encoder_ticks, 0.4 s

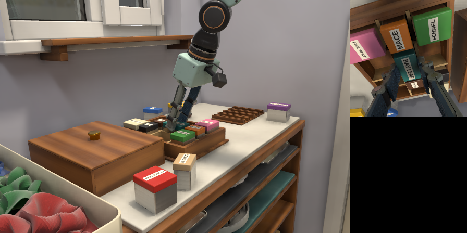R joints -19 29 -6 114 -13 14 27, 575 111 864, 41 0 -91, 0 100 0, 34. Torso joints 305. Camera 112 670 1080, 62 -74 -27, -77 -64 -3
1830,2382,1983,3341,1895,2210,2357,34,305

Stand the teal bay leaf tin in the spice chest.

1828,2385,1981,3343,1894,2204,2358,48,305
